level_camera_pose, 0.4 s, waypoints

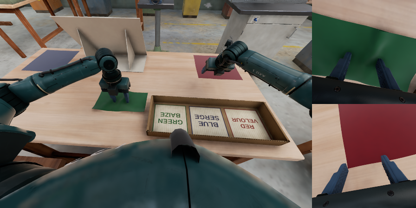R 294 392 527, 5 82 57, 100 0 -9, 70. L -167 431 363, 0 100 0, 100 0 -7, 52. Base. Head 10 52. Camera 445, 0 79 62, 100 0 0
R574598382505582557600500491070 L458608341500600500600500493052 B500500500 E500500

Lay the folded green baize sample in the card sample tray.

L458608341500600500600500493047 E499500
